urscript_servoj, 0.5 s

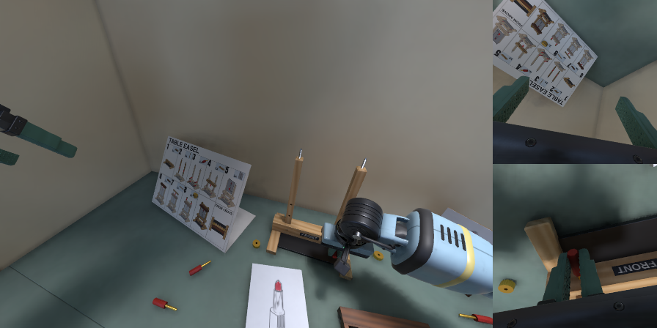R joints 91 49 -70 109 -123 89 -104, 530 -266 48, 24 -9 -97, 34 94 0, 13. L joints 108 64 -29 115 86 -107 44, 486 362 406, 57 -14 -81, 4 99 -15, 110. Torso joints 361. Base. Camera 220 0 546, 86 0 -52, 0 -100 0
servoj([1.5836, 0.8602, -1.2256, 1.9033, -2.1530, 1.5595, -1.8181]) # right
rq_move(226) # right
servoj([1.8880, 1.1230, -0.5141, 2.0045, 1.4985, -1.8673, 0.7593]) # left
rq_move(0) # left
set_torso([0.361])
set_base([0.000, 0.000, 0.0000])

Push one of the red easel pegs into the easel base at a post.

servoj([1.5933, 0.8454, -1.2239, 1.8538, -2.1497, 1.5472, -1.8519]) # right
rq_move(254) # right
set_base([0.000, 0.000, -0.0002])
